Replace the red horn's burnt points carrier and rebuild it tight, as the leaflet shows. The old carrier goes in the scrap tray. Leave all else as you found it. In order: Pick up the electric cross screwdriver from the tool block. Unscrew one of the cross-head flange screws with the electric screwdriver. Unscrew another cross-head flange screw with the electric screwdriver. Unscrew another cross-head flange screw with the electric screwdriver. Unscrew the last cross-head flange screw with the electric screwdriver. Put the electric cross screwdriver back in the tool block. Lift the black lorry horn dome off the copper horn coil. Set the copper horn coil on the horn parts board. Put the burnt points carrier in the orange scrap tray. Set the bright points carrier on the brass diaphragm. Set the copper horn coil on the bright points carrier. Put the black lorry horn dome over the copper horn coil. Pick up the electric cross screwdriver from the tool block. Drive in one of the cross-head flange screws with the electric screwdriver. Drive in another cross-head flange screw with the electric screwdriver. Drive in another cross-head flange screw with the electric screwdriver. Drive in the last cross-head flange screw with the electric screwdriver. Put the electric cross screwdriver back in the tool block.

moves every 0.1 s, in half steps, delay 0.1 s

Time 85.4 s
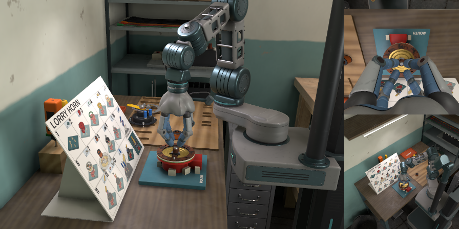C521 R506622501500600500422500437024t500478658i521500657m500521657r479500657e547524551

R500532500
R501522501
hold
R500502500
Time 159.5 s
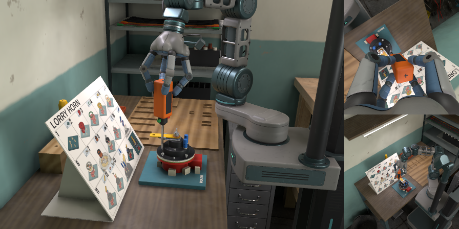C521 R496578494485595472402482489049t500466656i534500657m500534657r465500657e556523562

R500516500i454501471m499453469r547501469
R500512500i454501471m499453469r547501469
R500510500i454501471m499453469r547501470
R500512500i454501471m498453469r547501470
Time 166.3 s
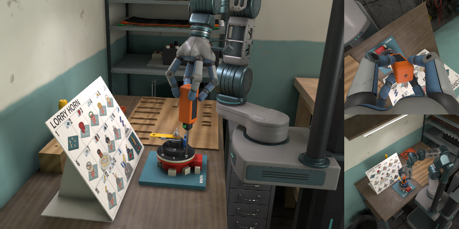C521 R514581492485595472402481489049t500466656i534500657m500534657r465500657e562524571

Ri454501471m498453469r547501470
Ri454501471m498453469r547501470
Ri454501471m498453469r547501470
Ri454501471m498453469r547501470
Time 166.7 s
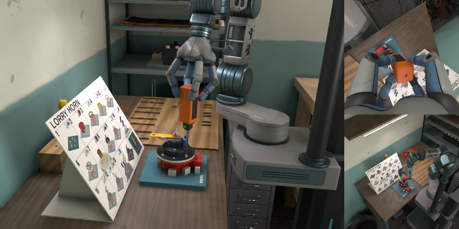C521 R514581492485595472402481489049t500466656i534500657m500534657r465500657e562524571

Ri454501471m498453469r547501470
Ri454501470m498453468r547501469
R499514501i454501470m498453468r547501469
Rt500528488i454501471m498453469r547501470
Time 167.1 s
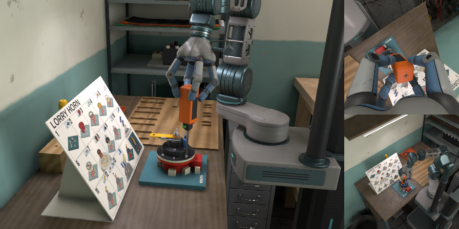C521 R514581492485595472402481489049t500466656i534500657m500534657r465500657e562524571

Ri454501471m498453469r547501470
R500514500i454501471m498453469r547501470
Ri454501470m498453468r547501469
Ri454501470m498453468r547501469
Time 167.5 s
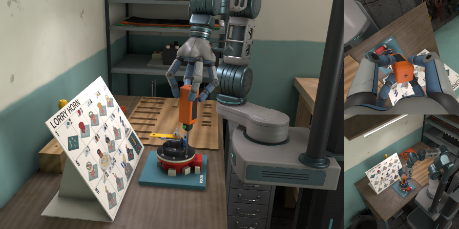C521 R514582492485595472402481489049t500466656i534500657m500534657r465500657e562524571

Ri454501470m498453468r547501469
Ri454501470m498453468r547501469
R499514501i454501470m498453468r547501469
Ri454501470m498453468r547501469
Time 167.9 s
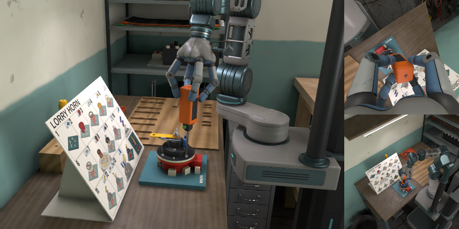C521 R514582492485595472402481489049t500466656i534500657m500534657r465500657e562524571

Ri454501470m498453468r547501469
Ri454501470m498453468r547501469
Ri454501471m498453469r547501469
Ri454501471m498453469r547501469
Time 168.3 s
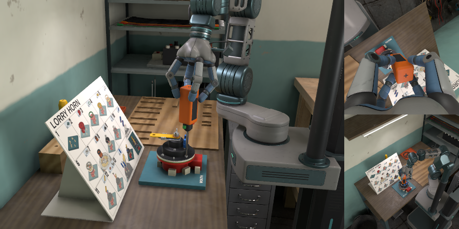C521 R514582492485595472402481489049t500466656i534500657m500534657r465500657e562524571

R499514499i454501470m498453468r547501469
Ri454501470m498453468r547501469
Ri454501470m498453468r547501469
Ri454501470m498453468r547501469
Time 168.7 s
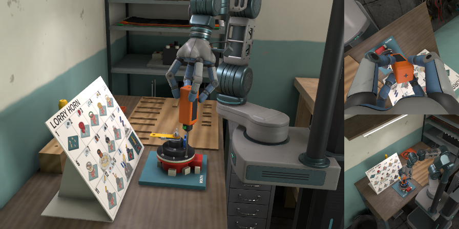C521 R514582492485595472402481489049t500466656i534500657m500534657r465500657e562524571

Ri454501470m498453468r547501469
Ri454501470m498453468r547501469
R500512500i454501471m498453469r547501469
Ri454501471m498453469r547501469
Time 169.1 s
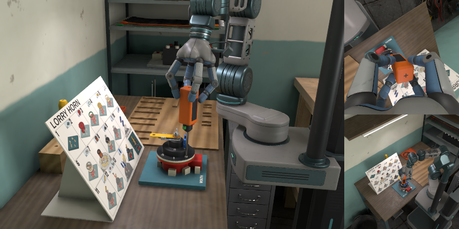C521 R514582492485595472402481489049t500466656i534500657m500534657r465500657e562524571

R500512500i454501470m498453468r547501469
Ri454501470m498453468r547501469
R499512501i454501470m498453468r547501469
Ri454501470m498453468r547501469
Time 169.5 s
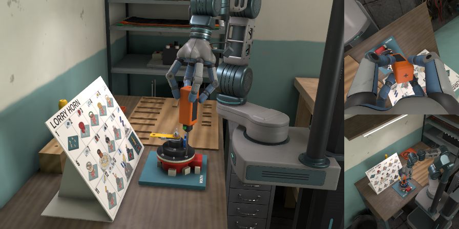C521 R514582492485595472402481488049t500466656i534500657m500534657r465500657e562524571

Ri454501470m498453468r547501469
Ri454501470m498453468r547501469
Ri454501470m498453468r547501469
Ri454501470m498453468r547501469
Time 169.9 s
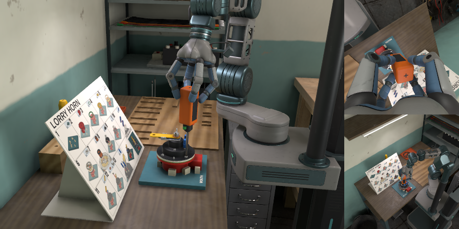C521 R514582492485595472403481487049t500466656i535500657m500534657r465500657e562524571

Ri454501470m498453468r547501469
Ri454501470m498453468r547501469
Ri454501471m498453469r547501469
Ri454501471m498453469r547501469
Ri454501471m498453469r547501469
Ri454501471m498453469r547501469
Ri454501471m498453469r547501469
Ri454501471m498453469r547501469
Ri454501471m498453469r547501469
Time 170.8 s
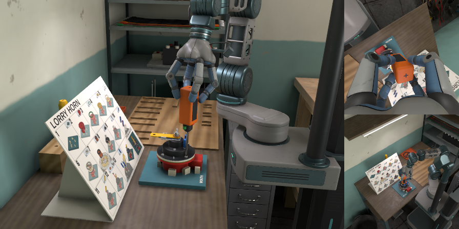C521 R514582492485595472403481487049t500466656i534500657m500534657r465500657e562524571

Ri454501471m498453469r547501469
Ri454501471m498453469r547501469
Ri454501471m498453469r547501469
R497508500501498499500i454501471m498453469r547501469
R497504500501492499500i454501471m498453469r547501469
R497500500499488499500i454501471m498453469r547501469
R499494501499490499500i454501471m498453469r547501469
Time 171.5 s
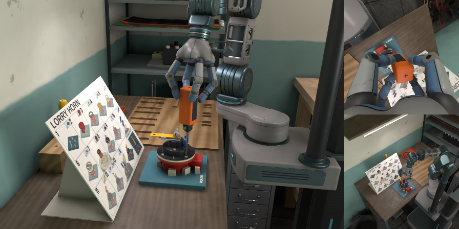C521 R514582492486595472403481484049t500466656i534500657m500534657r465500657e562524570

R500482500500494500500i454501471m498453469r547501469
R501470501i454501471m498453469r547501469
R509474508500502500500i454501471m498453469r547501469
R518484519500506500500i454501471m498453469r547501469
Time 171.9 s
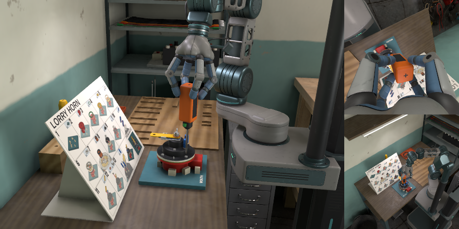C521 R514579492488595471404482479049t500466657i534500657m500534657r465500657e563524570

R529492534500510500500i454501471m498453469r547501469
R532494548500514500500i454501471m498453469r547501469
R516498557500512500500i454501471m498453469r547501469
R493500558i454501471m498453469r547501469
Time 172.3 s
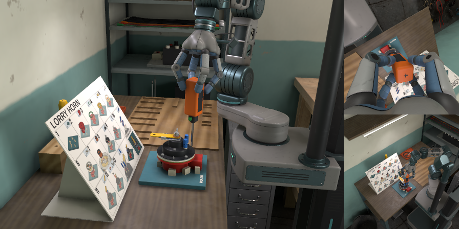C521 R519577498486595472403482485049t500466657i534500657m500534657r465500657e567525576

R479500551501502499500i454501471m498453469r547501469
R480500538m498453469r547501469
R487500521m498453469r547501469
Rm498453469r547501469
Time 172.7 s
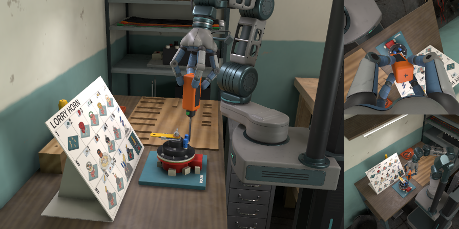C521 R516577510486595473402482488049t500466657i534500657m500534657r465500657e575525577

Rm498453469r547501469
Rm498453469r547501469
Rm498453469r547501469
Rm498453469r547501469
Rm498453469r547501469
R501500499m498453469r547501469
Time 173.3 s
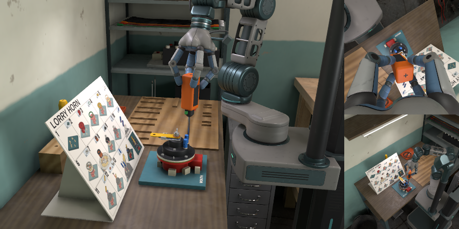C521 R516578510486595473402482488049t500466657i534500657m500534657r465500657e575525577

Rm498453469r547501469
Rm498453469r547501469
R500498500m498453469r547501469
Rm498453469r547501469
Rm498453469r547501469
R500504500m498453469r547501469
R501510501m498453469r547501469
